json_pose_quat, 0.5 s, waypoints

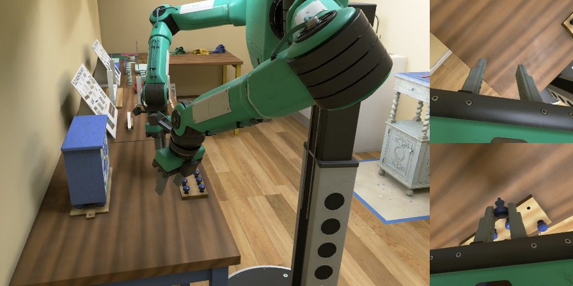R 436 -125 84, -5 5 -100, -38 -92 -3, 20. L 390 297 185, 29 -31 -90, -74 -68 0, 46. Base. Camera 343 1092 625, -7 -92 -39, -100 7 1
{"right": {"position": [0.436, -0.125, 0.084], "rotation": [0.022, -0.980, 0.195, 0.029], "gripper": 0.020}, "left": {"position": [0.390, 0.297, 0.185], "rotation": [0.087, 0.894, -0.392, 0.200], "gripper": 0.046}, "base": [0.000, 0.000, 0.000]}

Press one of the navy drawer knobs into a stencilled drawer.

{"right": {"position": [0.493, -0.081, 0.081], "rotation": [0.006, -0.970, 0.062, -0.235], "gripper": 0.010}}
